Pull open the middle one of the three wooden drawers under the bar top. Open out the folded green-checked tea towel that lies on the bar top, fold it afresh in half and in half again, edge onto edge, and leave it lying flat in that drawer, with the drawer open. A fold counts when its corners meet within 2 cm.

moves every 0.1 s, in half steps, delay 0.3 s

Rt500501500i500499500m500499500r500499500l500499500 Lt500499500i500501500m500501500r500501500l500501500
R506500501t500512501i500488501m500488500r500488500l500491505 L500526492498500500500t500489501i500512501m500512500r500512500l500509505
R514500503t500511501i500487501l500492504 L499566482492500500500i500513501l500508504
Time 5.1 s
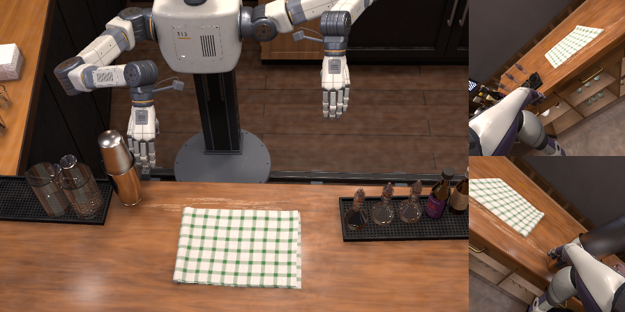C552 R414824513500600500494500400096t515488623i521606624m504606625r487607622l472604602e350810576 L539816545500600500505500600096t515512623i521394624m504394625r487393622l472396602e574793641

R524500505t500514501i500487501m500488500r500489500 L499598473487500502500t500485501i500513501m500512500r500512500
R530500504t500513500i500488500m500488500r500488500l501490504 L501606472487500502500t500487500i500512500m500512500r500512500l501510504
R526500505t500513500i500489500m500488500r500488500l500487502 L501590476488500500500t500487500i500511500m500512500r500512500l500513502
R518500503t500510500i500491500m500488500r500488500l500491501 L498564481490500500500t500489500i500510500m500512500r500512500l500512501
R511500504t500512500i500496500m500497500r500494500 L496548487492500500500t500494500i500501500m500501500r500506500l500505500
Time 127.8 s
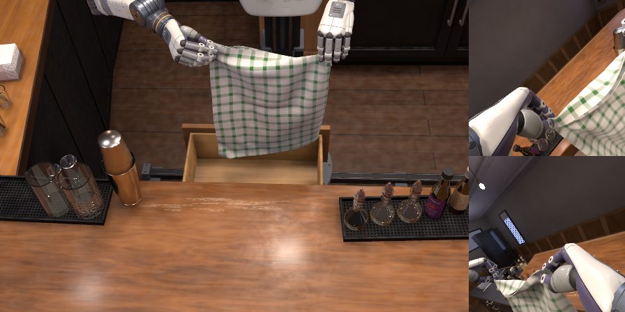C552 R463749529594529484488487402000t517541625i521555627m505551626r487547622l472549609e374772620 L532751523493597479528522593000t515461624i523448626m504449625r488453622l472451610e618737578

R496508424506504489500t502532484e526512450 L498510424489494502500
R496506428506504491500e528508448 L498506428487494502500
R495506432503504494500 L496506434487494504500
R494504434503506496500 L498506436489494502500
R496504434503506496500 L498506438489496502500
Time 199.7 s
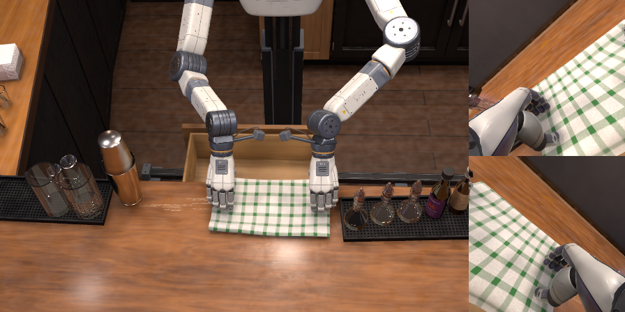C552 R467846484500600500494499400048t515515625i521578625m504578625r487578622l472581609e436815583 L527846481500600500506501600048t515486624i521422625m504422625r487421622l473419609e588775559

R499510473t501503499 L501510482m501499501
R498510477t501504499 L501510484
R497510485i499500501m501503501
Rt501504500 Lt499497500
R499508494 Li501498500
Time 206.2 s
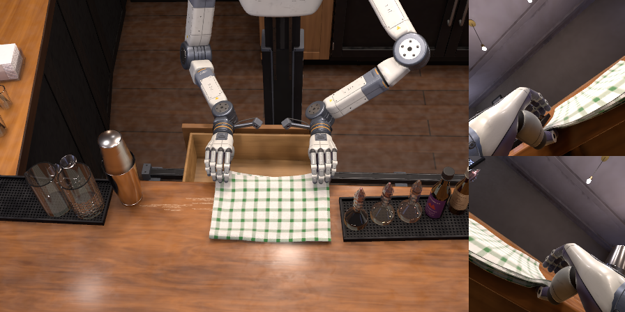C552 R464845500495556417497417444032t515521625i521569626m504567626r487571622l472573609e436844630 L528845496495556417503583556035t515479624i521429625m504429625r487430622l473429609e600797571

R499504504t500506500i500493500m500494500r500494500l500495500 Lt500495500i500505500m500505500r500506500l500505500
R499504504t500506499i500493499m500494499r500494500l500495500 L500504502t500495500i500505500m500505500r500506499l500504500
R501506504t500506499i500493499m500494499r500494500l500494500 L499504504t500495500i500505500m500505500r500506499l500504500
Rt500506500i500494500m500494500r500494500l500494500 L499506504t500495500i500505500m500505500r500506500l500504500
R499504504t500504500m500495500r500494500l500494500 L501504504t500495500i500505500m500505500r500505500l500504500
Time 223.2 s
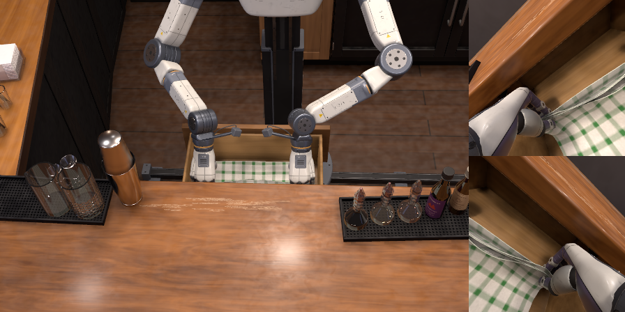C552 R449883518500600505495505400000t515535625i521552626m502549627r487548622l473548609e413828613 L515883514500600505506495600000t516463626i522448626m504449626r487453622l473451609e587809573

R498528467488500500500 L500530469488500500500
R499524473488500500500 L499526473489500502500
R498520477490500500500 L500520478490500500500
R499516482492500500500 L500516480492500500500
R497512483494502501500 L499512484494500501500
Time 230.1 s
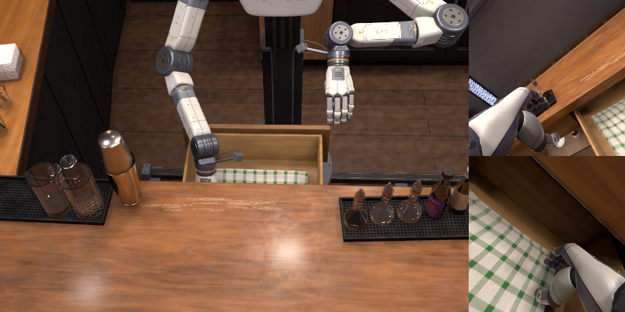C552 R450897508500600507494507400053t515513625i521581625m504581625r488580621l472583609e422829605 L541817531498594466505534594052t515487624i521419625m504419626r487419622l472418609e626786585

R498504498
R499504494m501501500
R500504492i501500499
R500504492
R499502494
Rm500503501
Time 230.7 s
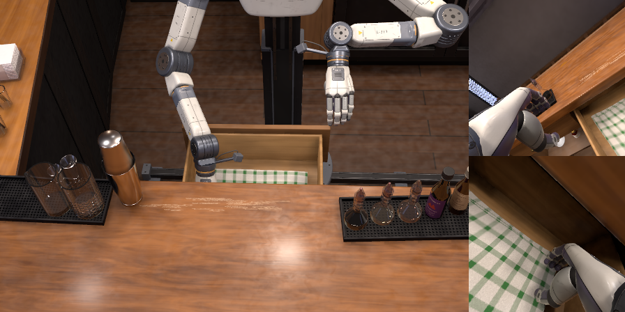C552 R450897508500600507495507400052t515513625i521580625m504579625r488580621l472583609e422829604 L541817531498594466505534594052t515487624i521419625m504419626r487419622l472418609e626786585

Ri500501501
hold
Ri499501501m499503501
R500498500m499503501 L514498503
R500490502m499503501 L541496510
R511482508 L568492517
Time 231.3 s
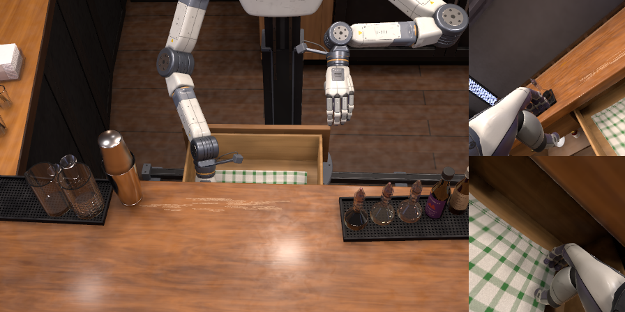C552 R450897507500600507494507400052t515513625i522580625m504580625r488580621l472583609e423828603 L541817531498594466505534594052t515487624i521419625m504419626r487419622l472418609e626786585

R534478515498500500500m500501500 L581490522
R557482521i500499500m500499499 L589488525
R573490522496500501500m500498499 L591488526
R580498519496500501500 L589488523
R582500516496500501500 L586490521
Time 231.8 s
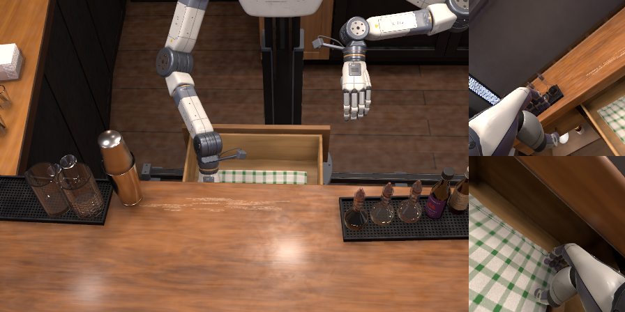C552 R456893509501600506494506400053t515513625i521581626m504582626r488580621l472583609e423830605 L557815535498594466505534594052t515487624i521419625m504419626r487419622l472418609e640779601

R579502513496500499500 L578492519
R571504512496500499500 L568492517
R557508509496500501500 L546494513
R544518506496500501500 L521498506
R528524501
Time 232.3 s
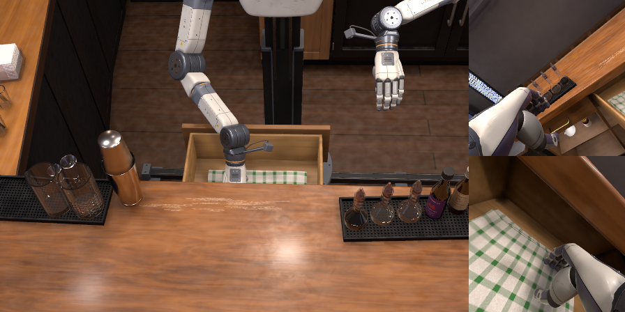C552 R476893513500600502494502400052t515513625i521580626m504581625r488580621l472583609e433834607 L579812541498594466505534594052t515487624i521419625m504419626r487419622l472418609e650766627

R512524500
R502516498 L500500498
R500512500e498498498
R503506507e496498499
R504506513
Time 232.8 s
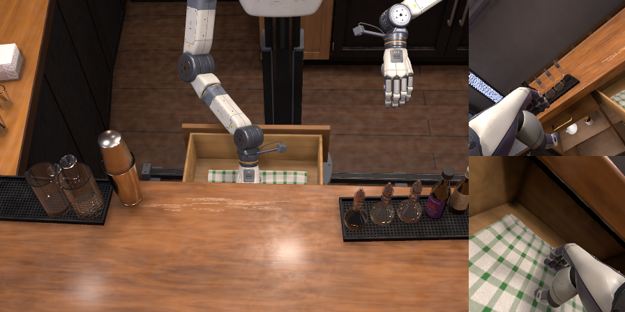C552 R483898514500600500494500400052t515513625i521580626m504581625r488580621l472583609e438836607 L581812541498594466505534594052t515487624i521419625m504419626r487419622l472418609e651764630

R506506522
R507506528
R508506532m501500501
R510506532
R508506530i501500499m501499500
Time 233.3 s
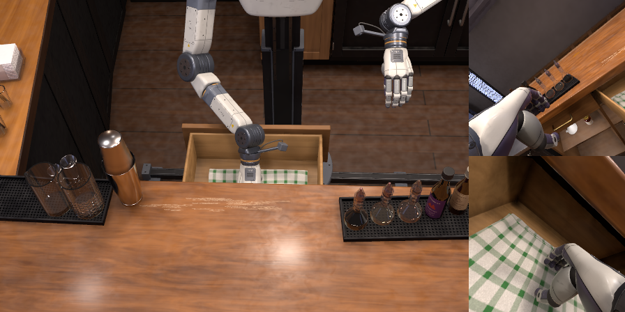C552 R484898516500600500494500400051t515514624i521581626m504581625r488580621l472583609e438836608 L581812541498594466505534594052t515487624i521419625m504419626r487419622l472418609e651764630

R507508526t501498500
R504502519m500498500
R502490511m500498500
R488478500i499500501
R469470490
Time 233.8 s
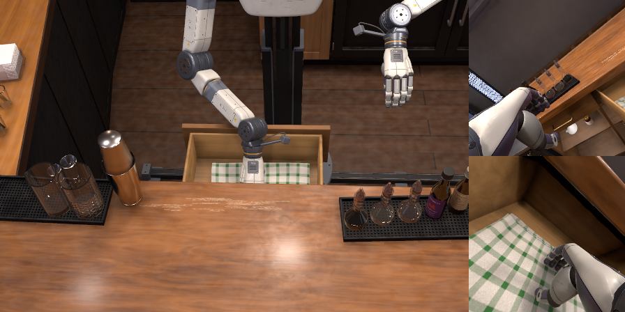C552 R486898523500600499494499400051t515514624i522580625m505581625r488580621l472583609e437838613 L581812542498594466505534594052t515487624i521419625m504419626r487419622l472418609e651764630

R448472482t499500500m500501500
R431480477502500498500
R424488473504500499500
R424496473
R431498477502500500500e461478488
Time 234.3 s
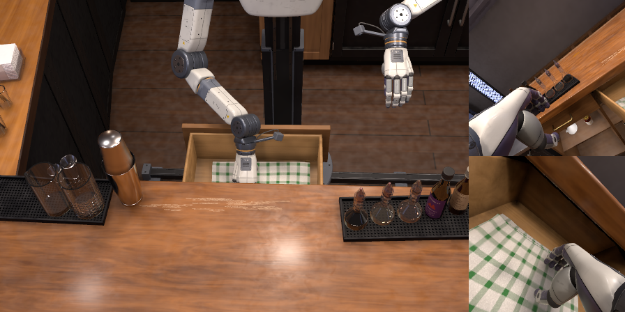C552 R479893521500600500494500400053t515513624i521581626m504580625r488580621l472583609e432837613 L582812541498594466505534594052t515487624i521419625m504419626r487419622l472418609e651764630

R441498480502500500500
R456498485
hold
R496500499
L500500500
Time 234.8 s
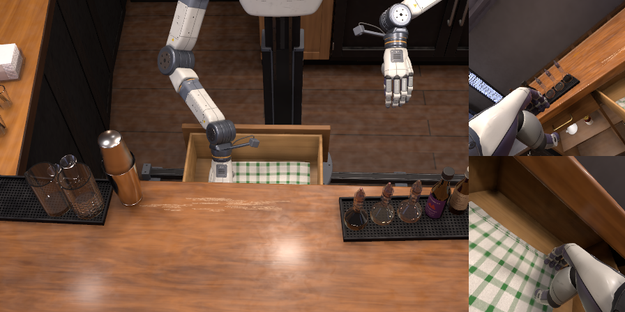C552 R460891515500600503494503400053t515513624i521581626m504580625r488580621l472583609e421832611 L581812541498594466505534594052t515487624i521419625m504419626r487419622l472418609e651764630

hold
R500500500
hold
hold
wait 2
R494502489502500500500
